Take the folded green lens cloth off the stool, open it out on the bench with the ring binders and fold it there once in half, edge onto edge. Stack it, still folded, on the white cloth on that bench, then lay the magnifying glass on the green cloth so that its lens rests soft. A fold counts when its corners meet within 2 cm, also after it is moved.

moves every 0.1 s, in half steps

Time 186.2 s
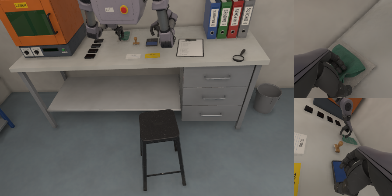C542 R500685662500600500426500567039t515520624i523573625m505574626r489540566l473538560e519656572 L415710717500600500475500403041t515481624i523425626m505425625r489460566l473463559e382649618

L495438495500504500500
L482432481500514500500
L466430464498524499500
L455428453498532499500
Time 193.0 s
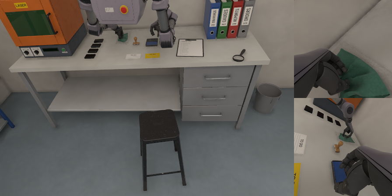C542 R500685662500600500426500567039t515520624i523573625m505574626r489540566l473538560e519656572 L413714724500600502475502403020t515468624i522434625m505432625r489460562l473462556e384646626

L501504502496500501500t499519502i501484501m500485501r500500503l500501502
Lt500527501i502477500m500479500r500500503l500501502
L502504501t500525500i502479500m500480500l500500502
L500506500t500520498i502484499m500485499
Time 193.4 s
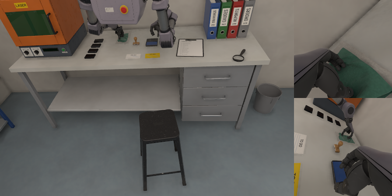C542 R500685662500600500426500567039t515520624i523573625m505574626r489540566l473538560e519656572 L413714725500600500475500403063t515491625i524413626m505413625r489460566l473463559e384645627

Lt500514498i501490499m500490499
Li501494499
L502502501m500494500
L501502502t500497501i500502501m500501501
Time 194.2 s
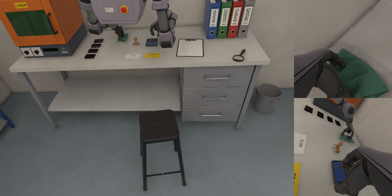C542 R500685662500600500426500567039t515520624i523573625m505574626r489540566l473538560e519656572 L413714726500600500475500403060t515488625i524412626m505414625r489460563l473462557e385645628

L502502501t501493499i500506499m500506500r500500497l500500498
L500492500t500498499i500506499m500505500l500500498
L498478499i500505500m500505500r500500497l500500498
L498460499i500504500r500499498l500499498
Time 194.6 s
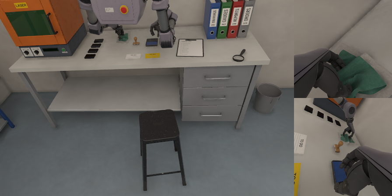C542 R500685662500600500426500567039t515520624i523573625m505574626r489540566l473538560e519656572 L413712726499600500475500403045t516481624i523420625m505421625r489460560l473462555e384645628

L500450500t499506500i500501500m500499500r500501506l500500505
L502450501t499509501i500496500m500494501r500501506l500501505
L500456500t500511500i501492500m500491500r500500506
L500472500t500511500i501489500m500490500
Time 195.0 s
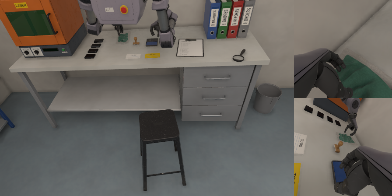C542 R500685662500600500426500567039t515520624i523573625m505574626r489540566l473538560e519656572 L414702726500600500475500403056t515489624i524417625m505417625r489460565l473463559e382645627

Lt500509500i501491500m500492500r500500501
Lm500495500
hold
hold
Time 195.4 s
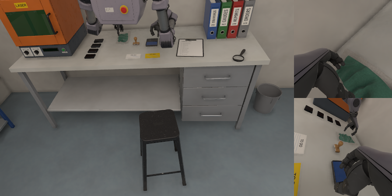C542 R500685662500600500426500567039t515520624i523573625m505574626r489540566l473538560e519656572 L413701726500600500475500403074t515498624i525409625m505409625r489460566l473463559e382645627

L503504490509504496500
L506508479518508494500
L507514467523510492500
L511514468527510491500
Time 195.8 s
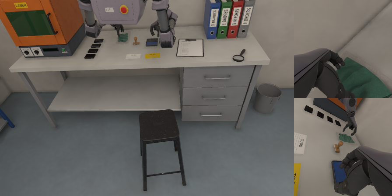C542 R500685662500600500426500567039t515520624i523573625m505574626r489540566l473538560e519656572 L415702723503599510470511405074t515498624i525409625m505409625r489460566l473463559e379648619

L510514472525510490500
L509516473523510492500
L505518481516506494500
L504520486509504496500
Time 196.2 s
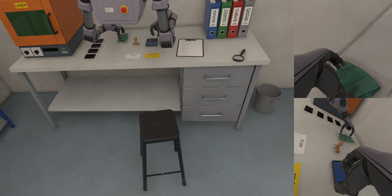C542 R500685662500600500426500567039t515520624i523573625m505574626r489540566l473538560e519656572 L417705718510596525466527410074t515498624i525409625m505409625r489460566l473463559e377651610

L502520492504502499500
L501520496
L499520498
L501518498
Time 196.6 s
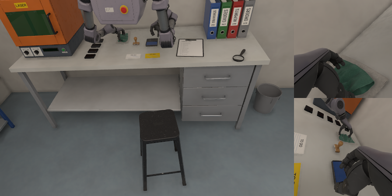C542 R500685662500600500426500567039t515520624i523573625m505574626r489540566l473538560e519656572 L417709717510596527465529411074t515498624i525409625m505409625r489460566l473463559e379652608

L500512500
hold
hold
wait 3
L502500499
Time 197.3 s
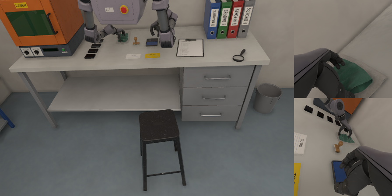C542 R500685662500600500426500567039t515520624i523573625m505574626r489540566l473538560e519656572 L417711717510596527465529411074t515498624i525409625m505409625r489460566l473463559e380652609

hold
hold
hold
L495498505
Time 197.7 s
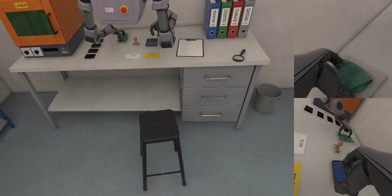C542 R500685662500600500426500567039t515520624i523573625m505574626r489540566l473538560e519656572 L417711717510596527465529411074t515498624i525409625m505409625r489460566l473463559e380652608

L488498507
L486498507
L484500504
L484500504
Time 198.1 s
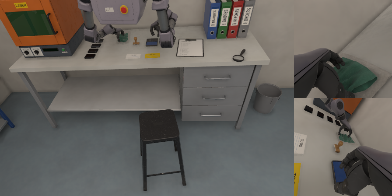C542 R500685662500600500426500567039t515520624i523573625m505574626r489540566l473538560e519656572 L414711718510596527465529411074t515498624i525409625m505409625r489460566l473463559e378652609

L482500504
L484500504
L487500503
hold
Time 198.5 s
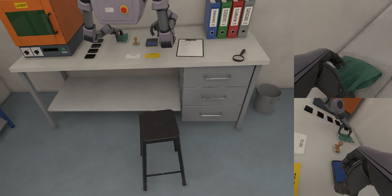C542 R500685662500600500426500567039t515520624i523573625m505574626r489540566l473538560e519656572 L411710719510596527465529411074t515498624i525409625m505409625r489460566l473463559e377651610

hold
L498500499
hold
hold
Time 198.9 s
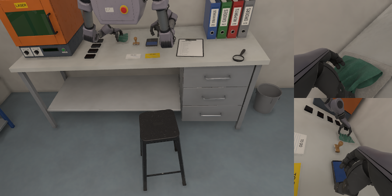C542 R500685662500600500426500567039t515520624i523573625m505574626r489540566l473538560e519656572 L411710718510596527465529411074t515498624i525409625m505409625r489460566l473463559e377651610

L500502500
L499504502
hold
hold
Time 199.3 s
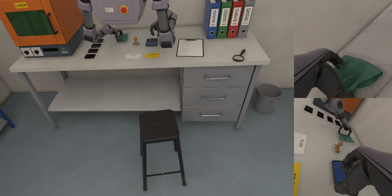C542 R500685662500600500426500567039t515520624i523573625m505574626r489540566l473538560e519656572 L411711719510596527465529411074t515498624i525409625m505409625r489460566l473463559e377651610

hold
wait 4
Lt501500500
hold
L501500498
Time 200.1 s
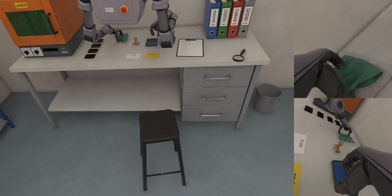C542 R500685662500600500426500567039t515520624i523573625m505574626r489540566l473538560e519656572 L411711719510596527465529411074t515498624i525409625m505409625r489460566l473463559e377651610

L499492498
L499484496
L501476496
L503474497
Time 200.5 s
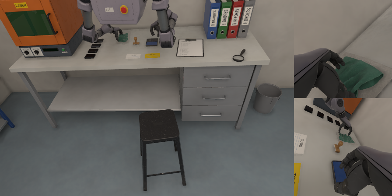C542 R500685662500600500426500567039t515520624i523573625m505574626r489540566l473538560e519656572 L411707718510596527465529411074t516498624i525409625m505409625r489460566l473463559e375651609

L506466502t499500500
L509458506496500501500
L512462518489500503500
L512470526484500506500
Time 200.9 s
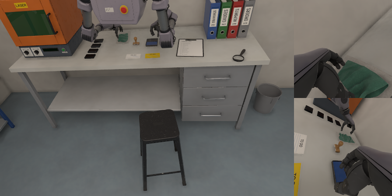C542 R500685662500600500426500567039t515520624i523573625m505574626r489540566l473538560e519656572 L413700720509597523465524410074t515498624i525409625m505409625r489460566l473463559e374650611

L509484519488500505500
L504494507
hold
hold
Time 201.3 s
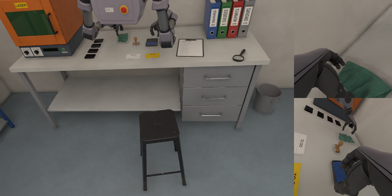C542 R500685662500600500426500567039t515520624i523573625m505574626r489540566l473538560e519656572 L413699721507598519464520409074t515498624i525409625m505409625r489460566l473463559e375649615

B501501500
B509502500
B523503500
L500496506 B538505501
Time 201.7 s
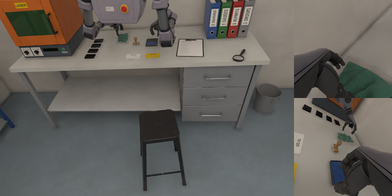C542 R501686667500600500426500567039t515520624i523573625m505574626r489540566l473538560e519656576 L414699727507598519464520409074t515498624i525409625m505409625r489460566l473463559e375649619

B549507501
B555509501
B555508501
B549507501
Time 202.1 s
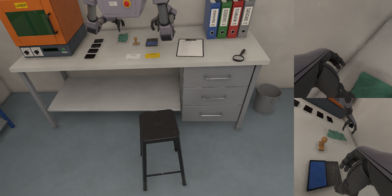C542 R502685691500600500425500566039t515520624i523573625m505574626r489540566l473538560e521656598 L415698751507598519465520409074t515498624i525409625m505409625r489460566l473463559e377649641

B535505501
L500504492498500499500 B519503500
L498504493
hold
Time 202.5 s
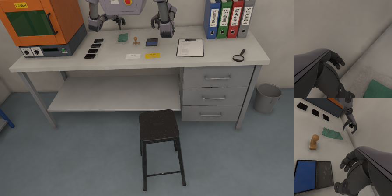C542 R503685698500600500425500566039t515520624i523573625m505574626r489540566l473538560e521656608 L416699758507598518465520409074t515498624i525409625m505409625r489460566l473463559e378649652

hold
hold
hold
hold
hold
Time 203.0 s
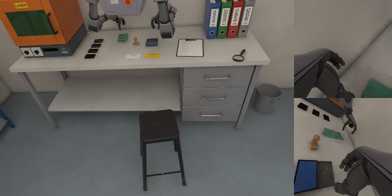C542 R503685698500600500425500566039t515520624i523573625m505574626r489540566l473538560e521656608 L415699757507598519465520409074t515498624i525409625m505409625r489460566l473463559e377649651

L502512501510506494500t500496500i500504500m500504500
L502526501521512491500t500492500i499507500m500507500
L501534498521512491500t500490500i499510500m500510500
L500534500519508493500t500489500i499510500m500510500
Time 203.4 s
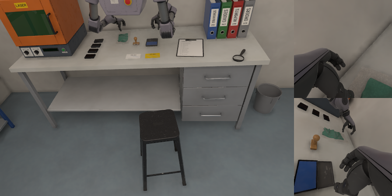C542 R503685698500600500425500566039t515520624i523573625m505574626r489540566l473538560e521656608 L416703758514595528460531414060t515491624i524416625m505416625r489460566l473463559e379650648

L498534506512504495500t500489500i499510500m500511500
L498534506t500490500i499511500m500511500
L499526504t500490500i499511500m500511500
L499522502502500501500t500492500i500505500m500505500
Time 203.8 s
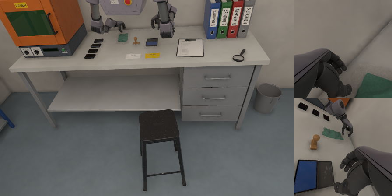C542 R503685698500600500425500566039t515520624i523573625m505574626r489540566l473538560e521656608 L416709759516593532459536416034t515478624i523429626m505429625r489460566l473463559e384651649

L502516501t500497500i500504500m500504500
L502512501t500497500
L499508502t501496499i500504499m500503499
Lt500499500i500501500m500501500
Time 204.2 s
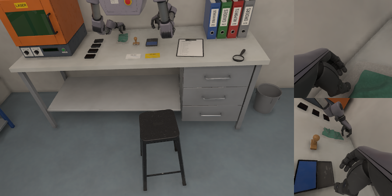C542 R503685698500600500425500566039t515520624i523573625m505574626r489540566l473538560e521656608 L416712759516593533459537416024t515473624i522433625m505433625r489460566l473463559e386651650

hold
Lt500501500
hold
hold
L501500498
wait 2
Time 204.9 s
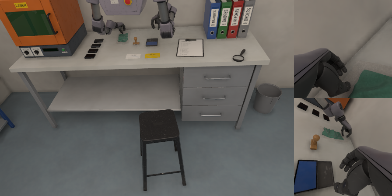C542 R503685698500600500425500566039t515520624i523573625m505574626r489540566l473538560e521656608 L416712759516593533459537416024t515473624i522433625m505434625r489460566l473463559e386651650

hold
L500502500502500499500
L500504500505500497500
L503506505
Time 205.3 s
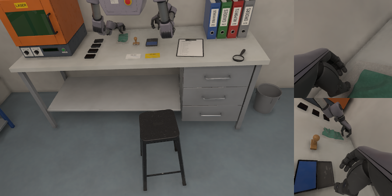C542 R503685698500600500425500566039t515520624i523573626m505574626r489540566l473538560e521656608 L416712759518592535460539417023t515472624i522433625m505434625r489460566l473463559e386652649

L503502511504500499500
L504502516504500499500t500501501
L506502516504500499500
L506502518504500499500
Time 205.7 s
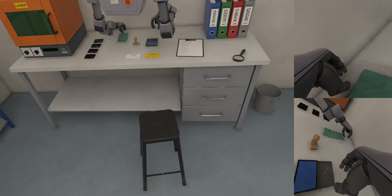C542 R503685698500600500425500566039t515520624i523573625m505574626r489540566l473538560e521656608 L417712762518591538460542419022t515471624i522433625m505434625r489460566l473463559e389651652

L507502519504500499500t499503501
L507502519505500497500
L506502516
L506502516502498499500t500504501
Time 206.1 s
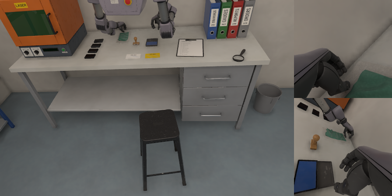C542 R503685698500600500425500566039t515520624i523573625m505574626r489540566l473538560e521656608 L418712766520590540460545420022t515471624i522433625m505434625r489460566l473463559e393650656

L505500514504498499500
L504494507
L502486501t500504500
L499474496498500499500
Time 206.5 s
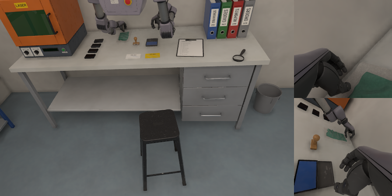C542 R503685698500600500425500566039t515520624i523573625m505574626r489540566l473538560e521656608 L419710768520589541461546420026t515475625i522433625m505434625r489460566l473463559e394650657

L499464489498502501500t500499500
L498456477495502503500t500498500
L496454460491500504500
L496466439484498504500
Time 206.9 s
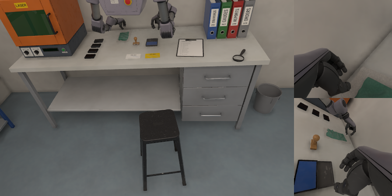C542 R503685698500600500425500566039t515520624i523573625m505574626r489540566l473538560e521656608 L418701761517591537460541418025t515474625i522433625m505434625r489460566l473463559e385651650

L496480422481498507500
L496488414479496509500
L496490414479496509500
L496490416480496507500
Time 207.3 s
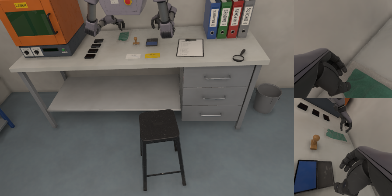C542 R503685698500600500425500566039t515520624i523573625m505574626r489540566l473538560e521656608 L417699743510596524461526412025t515474625i522433625m505434625r489460566l473463559e373651638

L496492422480498507500
L499492435484498506500
L498494452488498505500
L500496471491500502500
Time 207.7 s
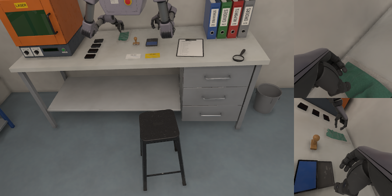C542 R503685698500600500425500566039t515520624i523573625m505574626r489540566l473538560e521656608 L416698730506599515462516409025t515474625i522433625m505434625r489460566l473463559e368651630

hold
hold
hold
L508484486497506503500i500499500m500499500
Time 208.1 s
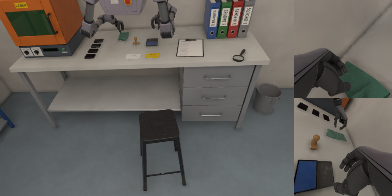C542 R503685698500600500425500566039t515520624i523573625m505574626r489540566l473538560e521656608 L417697730506599513461515409025t515474625i522433625m505434625r489460566l473463559e367650630

L514466473493510504500t500504500i500495500m500495500
L521448460488514507500t500507500i501492500m500492500
L525438453486518507500t500510500i501491500m500490500
L527436451486518507500
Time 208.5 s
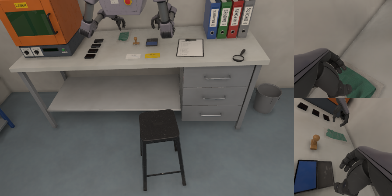C542 R503685698500600500425500566039t515520624i523573625m505574626r489540566l473538560e521656608 L421686721502600505451506413042t515481625i523425626m505424625r489460566l473463559e366650630

L524446457486516507500
L513468475491510504500
hold
hold
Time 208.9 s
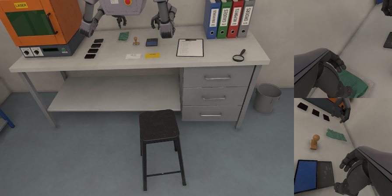C542 R503685698500600500425500566039t515520624i523573625m505574626r489540566l473538560e521656608 L423680716500600500446500416046t515484625i523423626m505422625r489460566l473463559e365649632

hold
hold
B500500497
B500499492
B501499486
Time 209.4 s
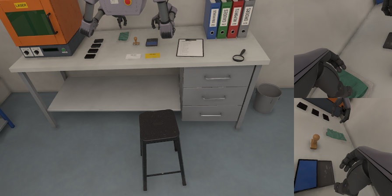C542 R504685697500600500426500568039t515520624i523573625m505574626r489540566l473538560e522656607 L425680716500600500444500417046t515484625i523423626m505422625r489460566l473463559e366649632

B502499480
B503498474
B504498468
B505497462
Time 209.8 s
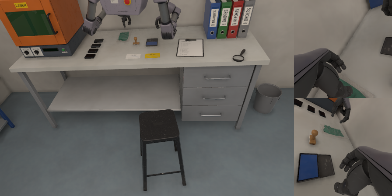C542 R513685694500600500432500573039t515520624i523573625m505574626r489540566l473538560e523656603 L436680719500600500438500422046t515484625i523423626m505422625r489460566l473463559e370649640

B505497457
B506497451
B506497447
B507496443
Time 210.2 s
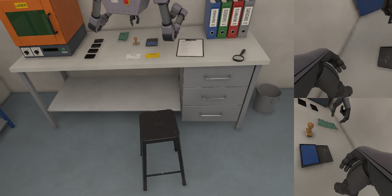C542 R529685686500600500444500583039t515520624i523573625m505574626r489540566l473538560e525656595 L456680723500600500427500432046t515484625i523423626m505422625r489460566l473463559e378649653

B507495438
B507495435
B508495430
B508495426
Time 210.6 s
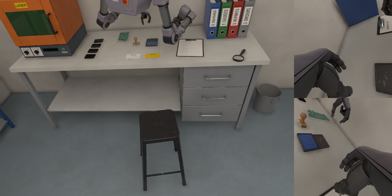C542 R548685672500600500461500592039t515520624i523573625m505574626r489540566l473538560e526656584 L484681722500600500415500448046t515484625i523423626m505422625r489460566l473463559e393649669

B509495423
B509494421
B509494419
B509494416
